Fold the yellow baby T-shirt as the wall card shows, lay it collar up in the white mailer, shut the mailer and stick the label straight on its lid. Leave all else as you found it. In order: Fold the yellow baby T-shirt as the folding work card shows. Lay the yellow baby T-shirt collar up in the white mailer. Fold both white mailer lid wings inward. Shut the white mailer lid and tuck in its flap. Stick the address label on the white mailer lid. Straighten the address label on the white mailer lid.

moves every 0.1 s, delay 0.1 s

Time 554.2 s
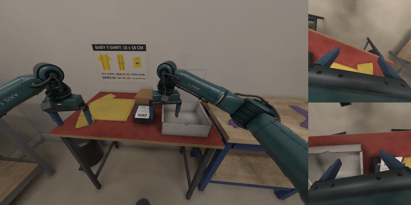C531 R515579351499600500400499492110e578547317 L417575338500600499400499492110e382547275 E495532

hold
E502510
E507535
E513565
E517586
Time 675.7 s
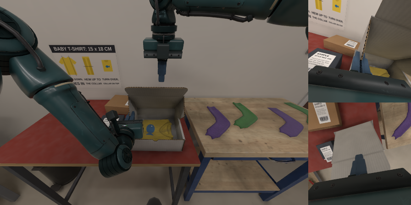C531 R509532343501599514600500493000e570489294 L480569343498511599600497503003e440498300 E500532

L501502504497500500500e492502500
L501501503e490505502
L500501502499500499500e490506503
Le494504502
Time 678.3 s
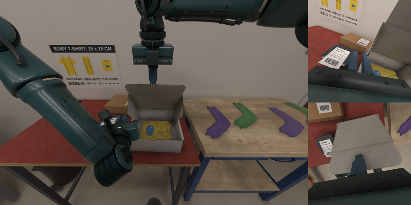C531 R502536338501599510600500498000e566489294 L471568335477521595597500524013e434499300 E500532

L490502508488506494500
L492502509488508493500e448501479
L494501509488509492500e445511478
L494501509488509492500e446518477
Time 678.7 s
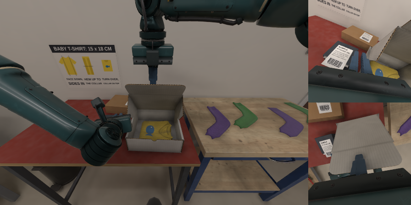C531 R502536338501599511600500498000e566489294 L467568339484538591598496519009e416497293 E500532

L494502509488509492500e452521477
L495503509488509492503e458523478
L496502509488509493503e466523481
L496502508488509493497e473521482
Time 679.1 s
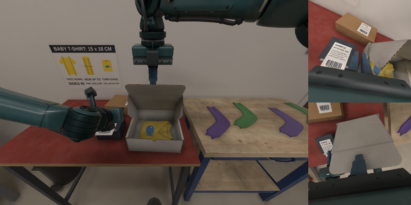C531 R502536338501599511600500498000e566489294 L465569342502555583599486507011e395506283 E500532

L498503507488508492500e481514485
L500503506488507492497
L501503505488506492500
L502504505487506492497
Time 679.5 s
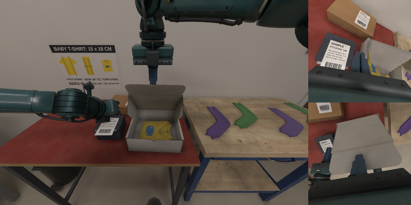C531 R502536338501599511600500498000e566489294 L464570345517567572597477499003e386513276 E500532

L504506504487506491500
L505507503487505491500
L506508503487505492500
L507509504487506492500
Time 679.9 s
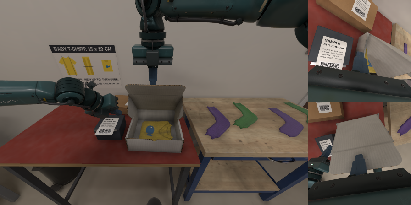C531 R502536338501599511600500498000e566489294 L465571346534577554592462497000e385515276 E500532

L510511504487506492500
L513513504487506492500
L517518505487507493500
L519522505488508494500
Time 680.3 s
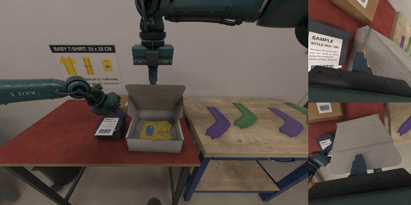C531 R502536338501599511600500498000e566489294 L469575348547581535587450497000e387519282 E500532

L513515503492505497500
L504505501498502499500
hold
R500500500
